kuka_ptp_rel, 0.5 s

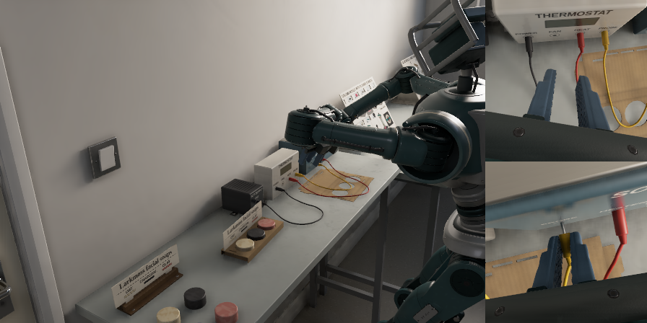R joints 98 38 -118 97 -113 53 -112, 564 -190 897, 44 1 -90, 2 -100 0, 11. L joints 101 28 -103 111 66 -68 73, 496 36 1000, 49 -15 -86, -29 -96 0, 24. Torso joints 406. Base. Camera -221 1359 1604, 55 -74 -37, -81 -58 -4

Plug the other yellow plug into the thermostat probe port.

R: PTP_REL {A1 -0.13, A2 -0.29, A3 0.13, A4 -0.73, A5 0.37, A6 -0.13, A7 -0.52}
R: GRIP(0.0)
